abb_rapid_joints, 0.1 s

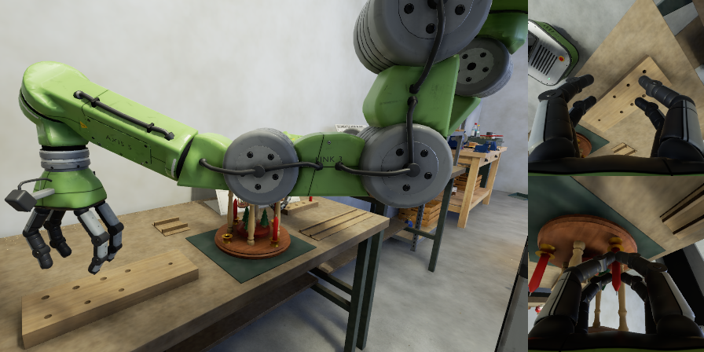R joints -1 30 35 26 150 146 -92, 547 -81 854, -37 44 -82, -77 -63 1, 0, tips 18 -7 146, 18 6 146, -18 13 147, -18 -13 147. L joints 41 -1 75 38 122 145 -57, 431 505 920, 0 -1 -100, 74 68 0, 63, tips 19 39 146, 18 -39 147, -18 -39 147, -18 38 146. Torso joints 692. Base. Camera -56 556 1160, 71 -67 -22, -68 -73 5
T_ROB_R: MoveAbsJ [-0.6,29.7,35.0,26.3,149.8,146.3,-91.5], vmax, fine, tool0;
T_ROB_R: g_MoveTo 0.0;
T_ROB_R: Set_thumb [18.3,-7.2,145.7];
T_ROB_R: Set_index [18.4,6.1,145.8];
T_ROB_R: Set_middle [-18.4,12.9,146.6];
T_ROB_R: Set_ring [-18.4,-12.7,146.6];
T_ROB_L: MoveAbsJ [41.4,-1.5,74.8,37.9,122.4,145.1,-56.7], vmax, fine, tool0;
T_ROB_L: g_MoveTo 62.5;
T_ROB_L: Set_thumb [18.7,39.1,146.2];
T_ROB_L: Set_index [18.4,-39.4,146.9];
T_ROB_L: Set_middle [-18.4,-38.8,146.9];
T_ROB_L: Set_ring [-18.4,38.4,146.1];
Set_torso [692.1];
Set_base [0.0,0.0,0.0];

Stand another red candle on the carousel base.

T_ROB_R: MoveAbsJ [-0.6,30.0,33.8,26.6,150.5,145.2,-91.0], vmax, fine, tool0;
T_ROB_R: Set_thumb [18.3,-5.1,145.2];
T_ROB_R: Set_index [18.4,3.3,144.8];
T_ROB_R: Set_middle [-18.4,7.1,144.6];
T_ROB_R: Set_ring [-18.4,-7.3,144.6];
T_ROB_L: g_MoveTo 62.4;
T_ROB_L: Set_thumb [18.7,39.5,146.2];
T_ROB_L: Set_index [18.4,-39.3,147.0];
T_ROB_L: Set_middle [-18.4,-38.7,147.0];
T_ROB_L: Set_ring [-18.4,38.7,146.2];
